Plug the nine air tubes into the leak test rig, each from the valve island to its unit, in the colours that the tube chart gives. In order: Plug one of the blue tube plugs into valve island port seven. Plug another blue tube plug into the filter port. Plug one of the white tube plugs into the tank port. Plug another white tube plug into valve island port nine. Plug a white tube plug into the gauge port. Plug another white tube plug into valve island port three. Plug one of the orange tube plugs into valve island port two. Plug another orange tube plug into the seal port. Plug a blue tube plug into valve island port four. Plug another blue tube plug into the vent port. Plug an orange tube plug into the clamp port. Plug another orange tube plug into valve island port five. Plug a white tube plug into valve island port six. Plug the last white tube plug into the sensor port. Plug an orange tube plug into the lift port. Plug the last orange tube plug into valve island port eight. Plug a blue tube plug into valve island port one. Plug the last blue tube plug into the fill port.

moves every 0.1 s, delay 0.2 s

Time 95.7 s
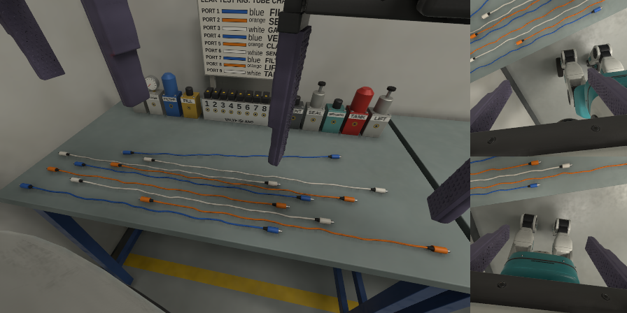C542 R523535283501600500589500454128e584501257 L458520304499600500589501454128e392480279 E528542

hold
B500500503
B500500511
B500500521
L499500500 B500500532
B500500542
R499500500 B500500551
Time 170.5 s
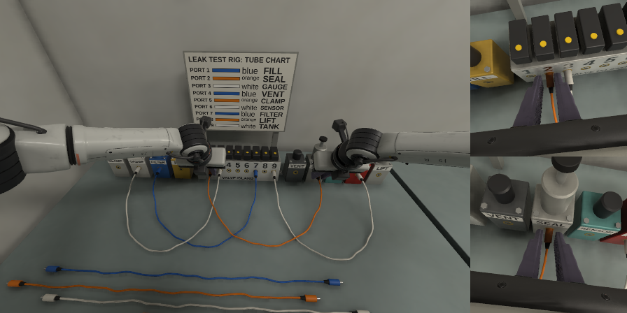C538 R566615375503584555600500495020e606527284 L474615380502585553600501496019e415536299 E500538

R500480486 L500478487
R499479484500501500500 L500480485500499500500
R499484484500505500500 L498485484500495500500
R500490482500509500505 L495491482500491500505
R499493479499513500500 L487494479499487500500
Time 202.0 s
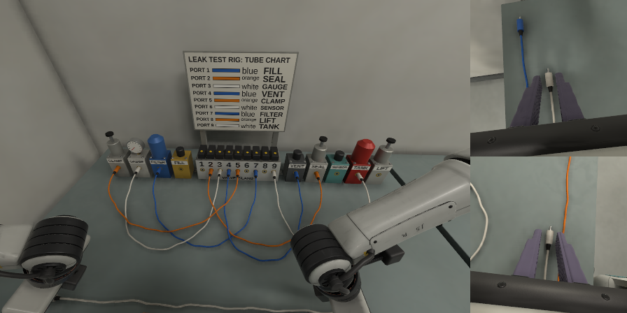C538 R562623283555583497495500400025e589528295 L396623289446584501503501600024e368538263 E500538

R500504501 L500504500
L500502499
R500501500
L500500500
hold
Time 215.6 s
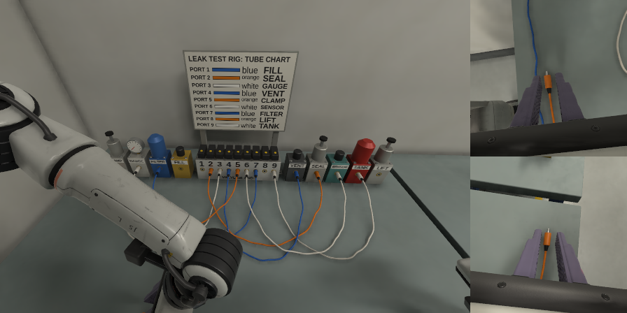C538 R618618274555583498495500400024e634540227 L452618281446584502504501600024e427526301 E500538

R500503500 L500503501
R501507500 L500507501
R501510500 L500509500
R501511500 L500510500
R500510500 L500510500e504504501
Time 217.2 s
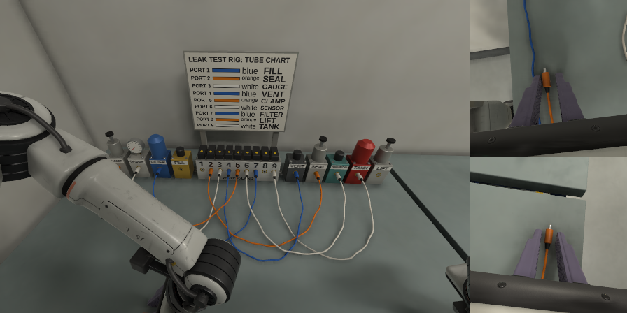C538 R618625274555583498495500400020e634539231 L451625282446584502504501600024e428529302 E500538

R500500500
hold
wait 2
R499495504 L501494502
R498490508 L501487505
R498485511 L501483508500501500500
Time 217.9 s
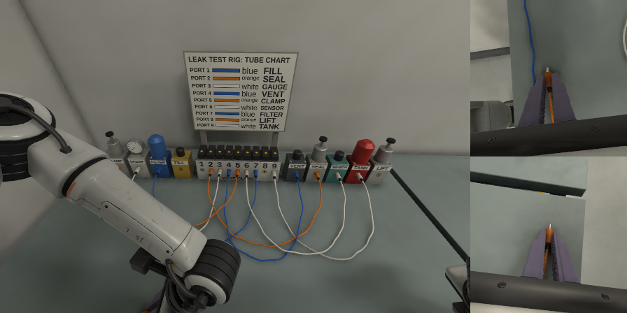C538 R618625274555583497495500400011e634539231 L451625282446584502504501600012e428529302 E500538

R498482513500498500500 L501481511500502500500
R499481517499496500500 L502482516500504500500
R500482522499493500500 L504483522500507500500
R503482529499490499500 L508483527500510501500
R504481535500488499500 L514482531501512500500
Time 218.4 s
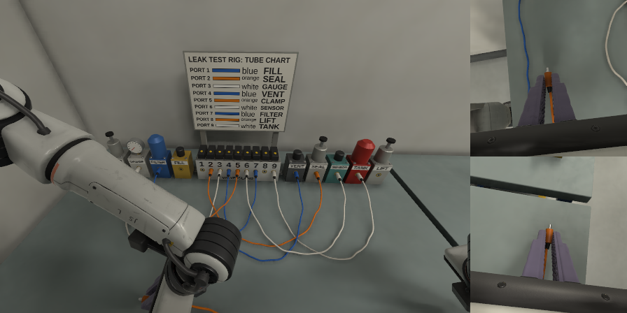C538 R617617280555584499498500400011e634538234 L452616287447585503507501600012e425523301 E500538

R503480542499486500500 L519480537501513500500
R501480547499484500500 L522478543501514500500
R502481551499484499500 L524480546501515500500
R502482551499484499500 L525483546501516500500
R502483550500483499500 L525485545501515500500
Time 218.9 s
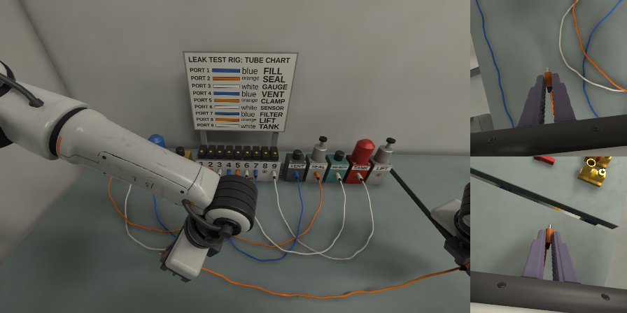C538 R618607301554583510522497402011e632535241 L460606306449584515529500596012e428517299 E500538

R503485548500483499500 L525486545501515499500
R503489544499484500500 L526489543501516499500
R501492539499484500500 L527493540501516499500
R499495533500484499500 L527496536501516499500
R499498528500484498500 L527497533501516499500
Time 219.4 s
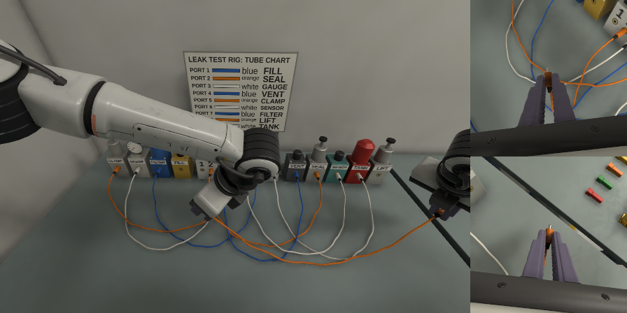C538 R620598330549584525553494415011e629530252 L475597333456584531557500582012e437515299 E500538

R499500524499484498500 L527499528501516499500
R499502521499484498500 L527502524501516499500
R499503519499484498500 L528504520501517499500
R500503517499484497500 L530505518501517499500
R500505516499484497500 L532505516501517498500
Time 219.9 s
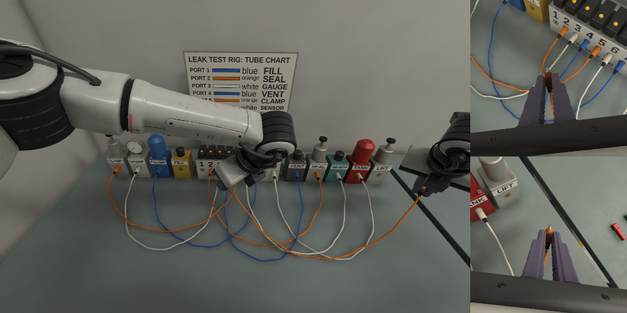C538 R619598344542583537575490435011e628530254 L490596349468585543579499562012e444517299 E500538

R500507514499484498500 L533506514501517498500
R499508514499484498500 L532509514501517498500
R499509514499485498500 L531511515501517499500
R499511515499485497500 L527511515501516499500
R499511515499484497500 L524511515501516498500
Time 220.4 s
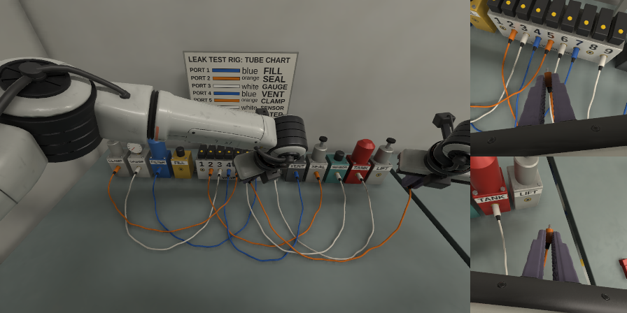C538 R619601352534582547591485461011e628532254 L507600358485585551594496533012e450523300 E500538

R498511514499485498500 L520511515500516498500
R498511514499487498500 L515511515500515499500
R499510514500488498500 L510510514501513499500
R499510514500489499500 L506510514501511499500
R499511514500493499500 L503512513500507499500
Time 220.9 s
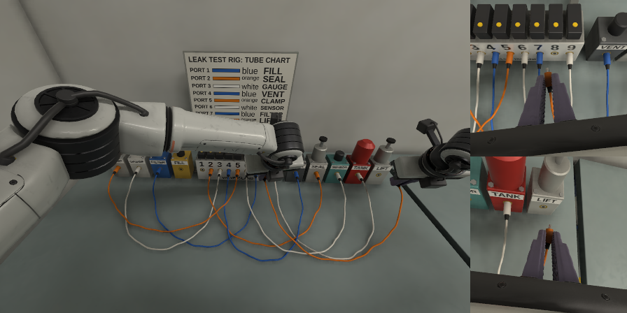C538 R618607361524582553597480487011e627533257 L519606366502585553600495505012e451529300 E500538

R500512514e493499514 L501514513
R501513512500500500500 L502514512500501500500
R502511510 L502512511
R501507505 L501508506
R500502502
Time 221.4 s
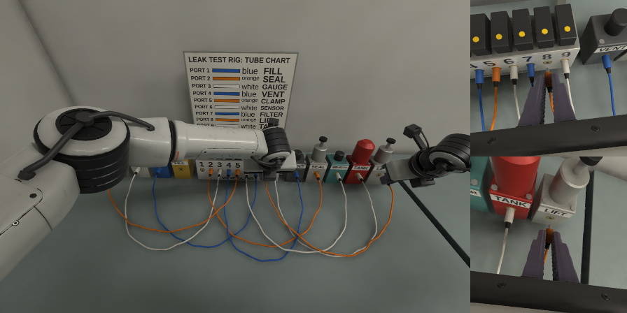C538 R618614368520582554598479495011e624534263 L520613373507585553600494496012e453536300 E500538

hold
hold
L500500501
L501500503
R500500502 L502501504
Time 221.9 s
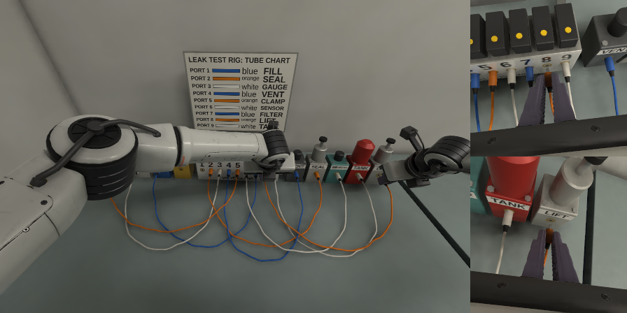C538 R618615369520581554598479495011e624534264 L521615374507584553600494496012e453536300 E500538

R500500504 L502501505
R500500505 L502500506
R501500505 L502500507
R501501506 L502500509
R501501507 L502499510
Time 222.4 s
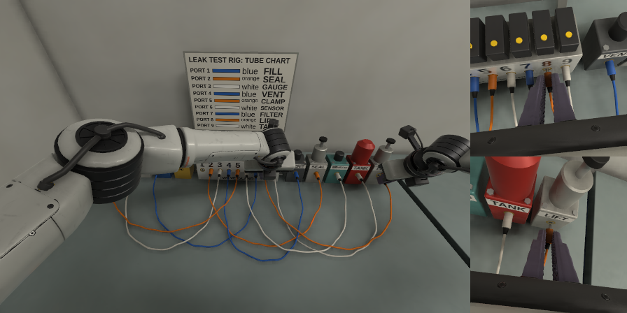C538 R618615370520581554598479495011e623534265 L521615376507585553600494496011e456538300 E500538

R501501508 L502499510
R501501509 L501499510
R501500509
R501500509
R501500509
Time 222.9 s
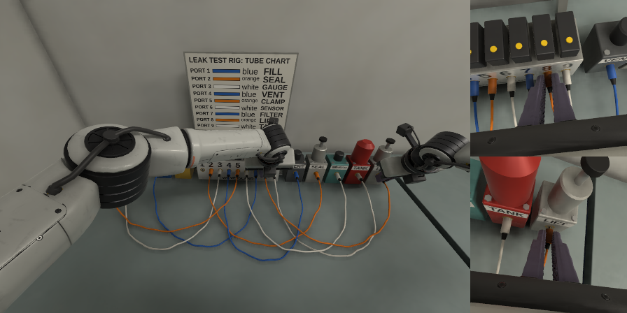C538 R618615373520582553598479495011e622535268 L521615378507585552600494496011e458539300 E500538

hold
hold
hold
R501500504 L501500506
R500500502 L501500504
R500500500 L501501502
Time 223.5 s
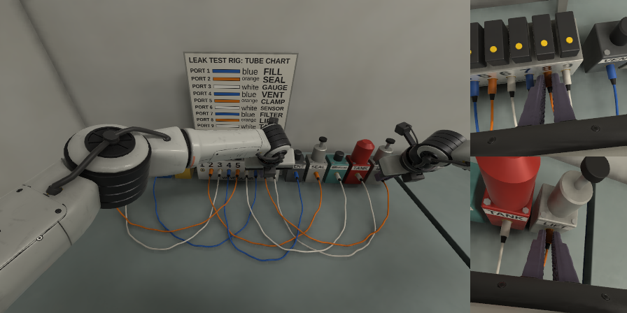C538 R618615374520582553598479495011e621535268 L521615378507585552600494496011e457539300 E500538

R499500498 L501501500
hold
hold
R499500498499500500514 L501501500500500500514
R499500498499500500508 L501501500500500500507
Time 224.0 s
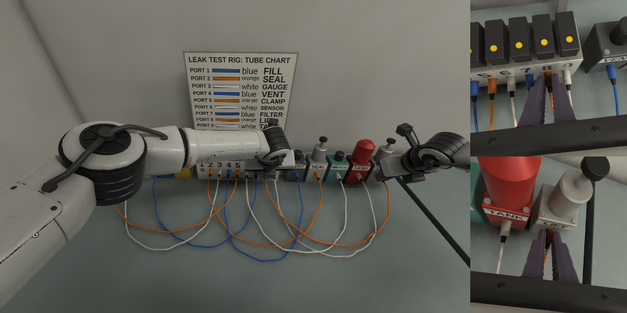C538 R618615373520581555598479495011e622535267 L521615377507584553600494496011e456538300 E500538

hold
hold
R500499498
hold
hold
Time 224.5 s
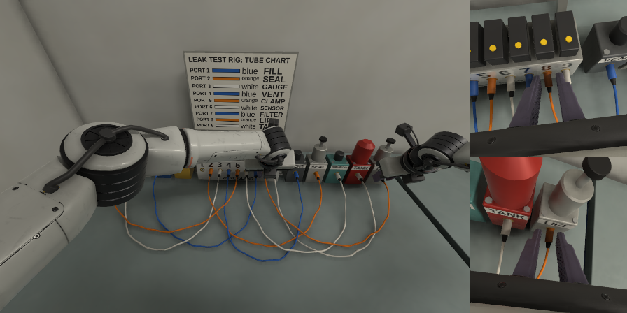C538 R618615372521582554598479495019e622535267 L521615377507584553600494496019e457538300 E500538

hold
R500496498 L499493497
R499492495 L499487493
R498488493 L498482490
R498486493 L498481489
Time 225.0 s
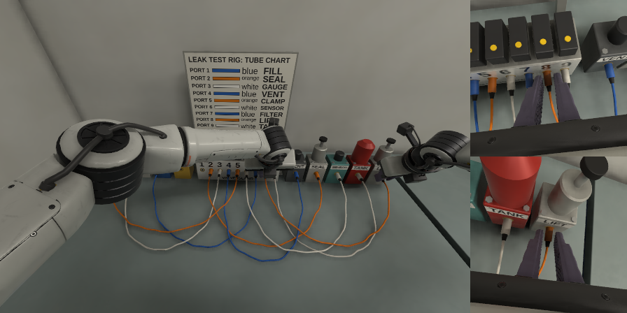C538 R618613371520582554598479495019e623534265 L521613376507584553600494496018e455536300 E500538

R497485491 L497484488500499500500
R495486489500500500505 L496489487500498500506
R494489487500502501500 L494493486500496500500
R493492487501505501500 L492496485500493500500
R492494485501508501500 L488497483499491500500
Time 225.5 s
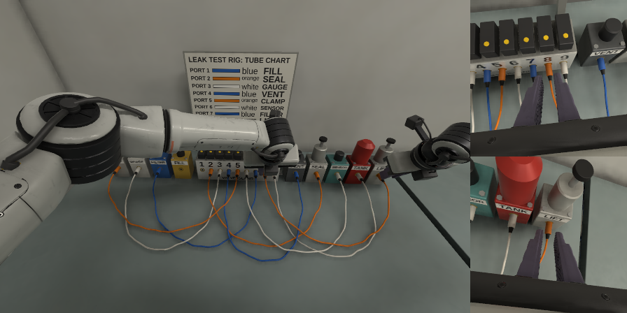C538 R616606366521582554598479494020e626532260 L519605369506584554600494499018e450528301 E500538

R491495482501509501500 L483496481499491501500
R488495480501510501500 L476495480499490501500e488484499
R485496479501511501500 L471496478499489501500
R482496477501512501500 L465496478499489500500
R479497475501512501500e498495503 L460496478499489500500
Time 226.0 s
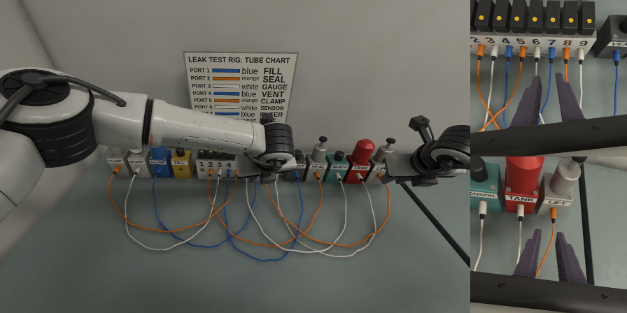C538 R610603356528581552595481477024e627532257 L508603358495584553598495517024e444521300 E500538

R475498475501512501500 L455496478499488501500
R473498475500512501500 L453497477499488501500
R473498474500512502500 L452498477499488501500
R474497473501512502500 L451499477499488501500
R474497474501513501500 L450499478499488501500
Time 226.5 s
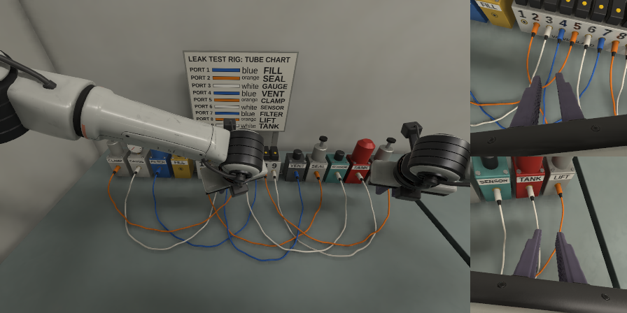C538 R597601342538580546588484455024e625529261 L484600346484585551592495538024e427514298 E500538

R473498475501513501500 L449498479499488501500
R473500475501512501500 L448498479498488501500
R474501475501512501500 L448498479498488501500e467492486
R475500475500512502500 L450500478499487501500
R475500476500512502500 L453502477499487501500
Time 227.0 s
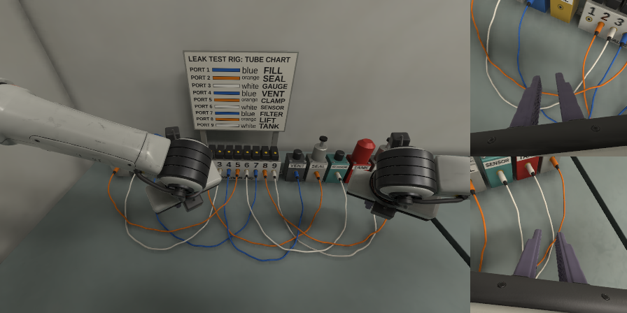C538 R582600327546580539576488436024e618528272 L456599334473585545582496557024e408511292 E500538

R475501477501512501500e478496524 L456503478499488501500
R476502478501512501500e474488524 L457502479499488501500
R476502477501513502500e471482522 L454502479499488501500
R474502477501513502500e467480522 L451503479499488501500
R471503477501512501500e462481522 L449503480499488501500e463513471
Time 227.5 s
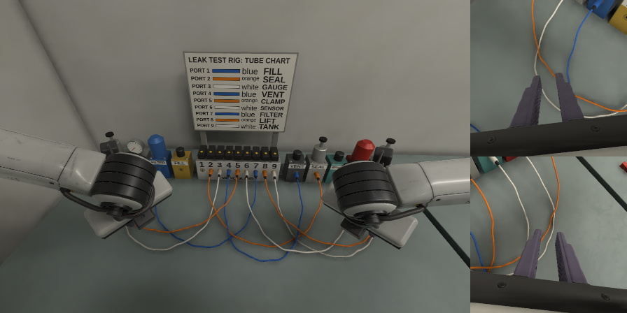C538 R569601314551581529559491420024e605524284 L431601321463585537567497574024e391512282 E500538

R469504477501512501500e458482520 L448502481499487501500e461519467
R469505476501512502500e459487517 L448504482499488501500e462525463
R470504476501513502500e460488514 L447504483500488501500
R472505477501513502500 L448506482500488501500e472524458
R473507479501512502500 L450507482499488501500e476528458
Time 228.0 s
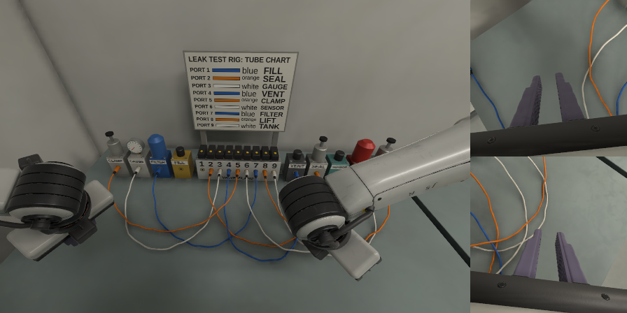C538 R553603301555581519539495408024e583515295 L403602311455585526548498588024e370521262 E500538

R474508478500512502500 L452508481499488502500
R475507477500512501500 L455508481500488502500
R477508477501512501500 L461509481500488501500
R481510478501511502500 L466510481500488501500
R485510479501510502500 L471510481499489501500
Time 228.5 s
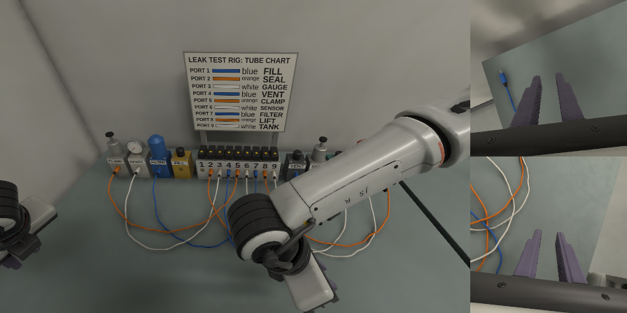C538 R539607289557582508517497402024e566520300 L378607300450585515527500596024e360534240 E500538

R489509481501510502500 L478509480499490501500
R492509482501509501500 L484508481500491501500
R494508484501508501500 L490508483500492501500
R496508486500506501500 L495508484500493500500
R498509488500504501500 L498508484500495500500
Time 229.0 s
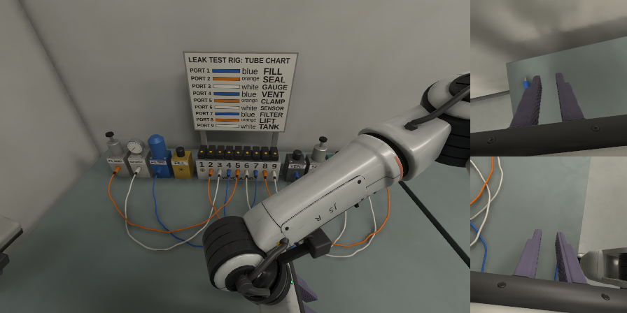C538 R533612279556583499499500400024e560524302 L367612290447584504509501600024e358538230 E500538

R499510489e494504501 L499509484500497500500
R499512491 L499511485
R499512493 L498511487
R500510494 L498509489
R500505497 L500505493
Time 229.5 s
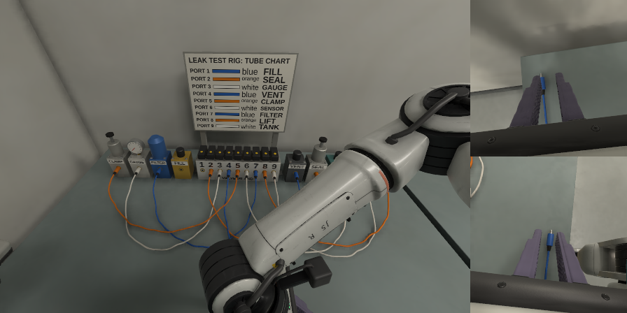C538 R532618273555584498496500400024e556528302 L366618282447585502504500600024e358540224 E500538

R500502499
L500500500
R500500500
R500500500
R501503500 L500503499
R501507501 L499507498
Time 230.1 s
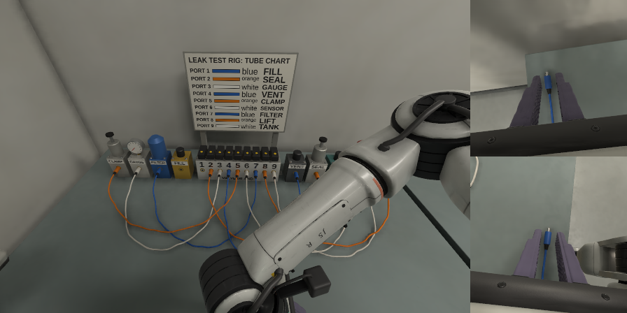C538 R532619272555584498496500400024e556529302 L365619280447585502504501600024e358541222 E500538

R501509501 L499509498
R501510500 L500510499
R500510500500501500500 L500510500
R499509500 L500509500
R499505500 L500506499
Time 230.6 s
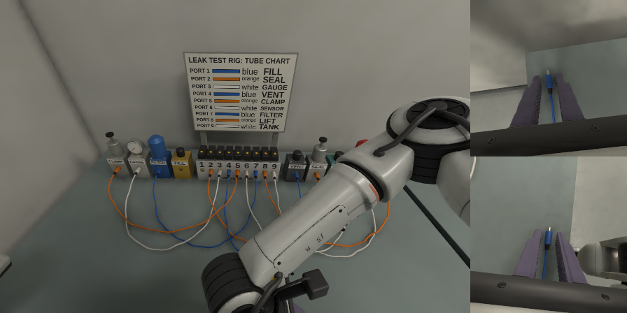C538 R532623272555584497496500400024e555532303 L365623279447585502504501600024e358541223 E500538

hold
L500500500
hold
hold
R501502500 L500501500
R502503500500500500476 L500501500500500500475
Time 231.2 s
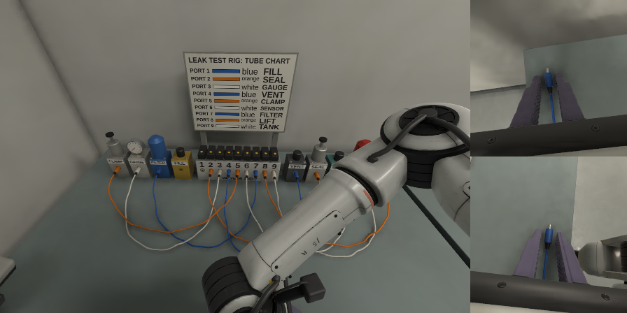C538 R532625272555584497495500400024e555533303 L365625279447585502504501600024e358540224 E500538

R502502500
hold
hold
hold
hold
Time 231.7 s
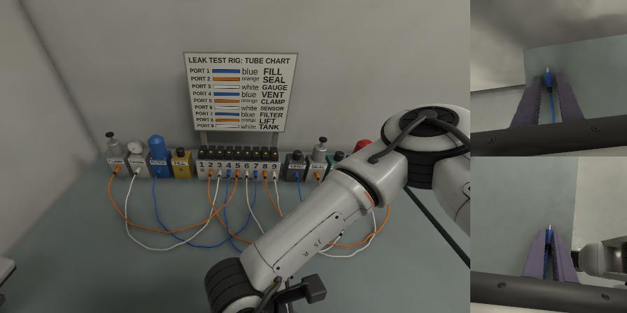C538 R533626272555584497495500400011e555534303 L365625279447585502504501600012e358540224 E500538

hold
hold
R500494504 L500495504
R500487509500499500500 L501489508500501500500
R499483513 L501486513
R497483515500498500500 L501484515500502501500
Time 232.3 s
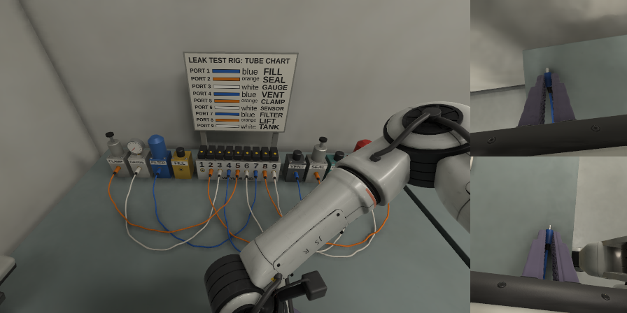C538 R533623274555584497495500400011e557532302 L365623281447585502505501600011e358540224 E500538

R495483520500495500500 L502483519500504501500
R494483524501492500500 L505482525500507500500
R492481531501489500500 L508481531500510500500
R489480538501487500500 L509480536500513500500
R484478543502485500500 L511478542500515500500
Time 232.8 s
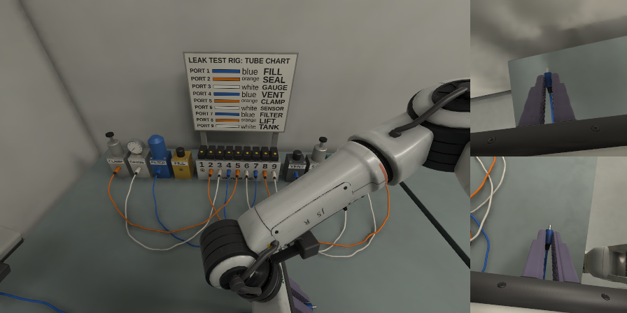C538 R530614286554584504507500400011e558524302 L368614293447584507515501599011e359538232 E500538

R480477547502484500500 L513477545500515500500
R477479550502484500500 L515479547501516500500e505494526
R476482551502484501500 L517482547501516500500
R474486549502483501500 L517486546500516500500
R473489547502483501500 L518487547501516500500
